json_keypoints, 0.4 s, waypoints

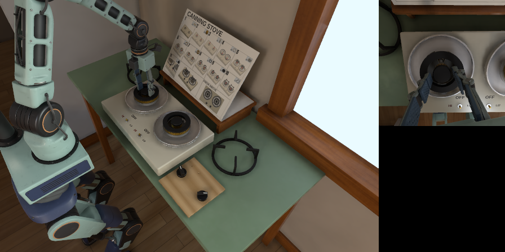R 445 106 125, 0 0 -100, 25 -97 0, 53. Base. Camera 28 -707 895, 42 51 -75, 78 -62 1
{"arm": {"points": [444.8, 105.7, 245.2, 436.0, 141.2, 125.1, 454.1, 70.1, 125.2]}, "base": [0.0, 0.0, 0.000]}

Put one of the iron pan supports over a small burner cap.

{"arm": {"points": [444.8, 105.6, 245.4, 436.2, 140.2, 125.3, 453.9, 70.8, 125.4]}, "base": [-0.1, 0.0, 0.000]}
